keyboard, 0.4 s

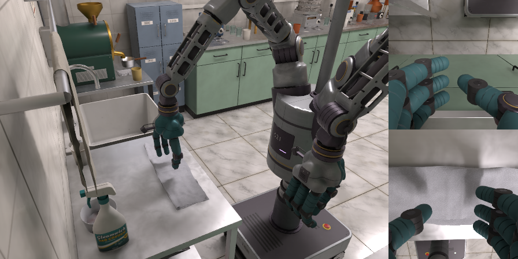R -110 758 1017, -1 100 4, -42 -4 91, 79, tips 0 -55 232, 37 53 235, 0 52 235, -37 52 235. L 381 714 652, 0 100 0, 91 0 42, 15, tips 0 23 232, 37 -20 234, 0 -20 235, -37 -19 234. Camera 1695, 0 52 86, 100 0 0

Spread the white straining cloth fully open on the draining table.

R> d1 f30 s2 e1 L> x1
